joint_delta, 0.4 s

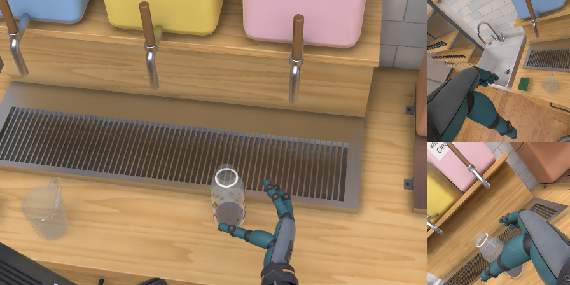R joints 17 -4 117 126 75 -95 16, 211 -465 147, 98 13 -11, 14 -98 10, 96, tips 15 -12 123, 21 106 124, 4 106 125, -13 107 122, -28 104 102. L joints 145 8 -86 72 -75 101 -114, 382 -36 461, 0 0 -100, -100 0 0, 96, tips 15 12 123, 21 -106 124, 4 -106 125, -13 -107 122, -28 -104 102. Torso joints 779. Camera -339 -81 1257, 51 -30 -80, -57 -82 -5

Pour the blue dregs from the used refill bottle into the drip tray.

R570494580449483477451500 L500501500502500500502500
